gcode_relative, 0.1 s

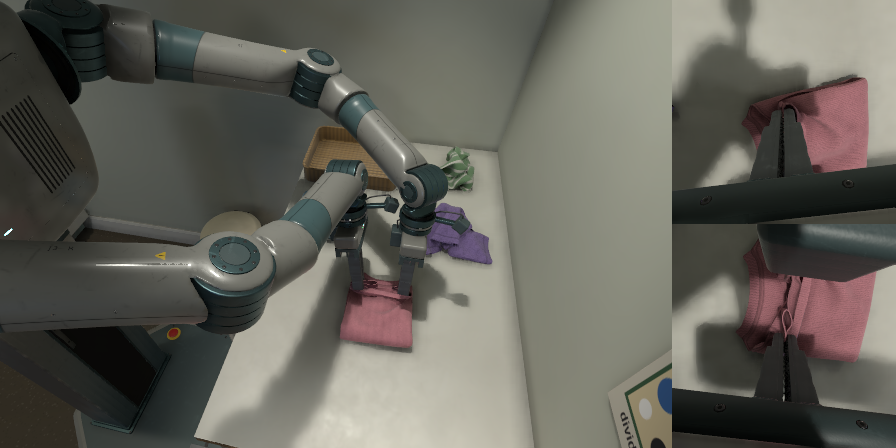R 577 180 40, 17 -24 -95, -1 -97 25, 3. L 679 184 41, 0 -23 -97, 0 -97 23, 3. Base. Camera 633 -306 772, -14 66 -74, 98 20 -1

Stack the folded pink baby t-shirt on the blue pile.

T1 G91 G1 X-0.3 Y2.0 Z-3.0 A0.1 B-0.2 C0.0 S1.4
T2 G91 G1 X0.3 Y1.5 Z-3.0 A0.0 B0.0 C0.0 S1.0
